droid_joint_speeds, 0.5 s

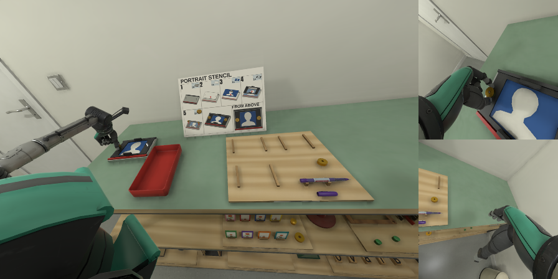R joints 94 52 -49 112 -113 102 -132, 532 -199 242, 0 0 -100, 100 0 0, 96, tips 15 -12 123, 21 106 124, 4 106 125, -13 107 122, -28 104 102. L joints 103 113 -95 80 56 -70 69, 250 809 40, 0 0 -100, 8 -100 0, 6, tips 4 -32 124, 25 -62 126, 7 -45 69, -10 -42 62, -21 -40 56. Torso joints 171. Base. Head 41 26. Camera 167 60 409, 56 59 -58, 64 -76 -14

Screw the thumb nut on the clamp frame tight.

[0.00, 0.00, 0.00, 0.00, 0.00, 0.00, 0.00, 0.00, 0.000, 0.000, 0.000, 0.000, 0.000, 0.000, 0.000, 0.000, 0.000, 0.000, 0.000, 0.000, 0.000, 0.000, 0.000, 0.00, 0.00, 0.00, 0.00, 0.00, 0.00, 0.00, 0.93, -0.022, 0.031, 0.005, 0.015, -0.031, 0.009, 0.000, 0.000, 0.000, 0.000, 0.000, 0.000, 0.000, 0.000, 0.000, 0.000, 0.000, 0.000, 0.000, 0.00, 0.00]
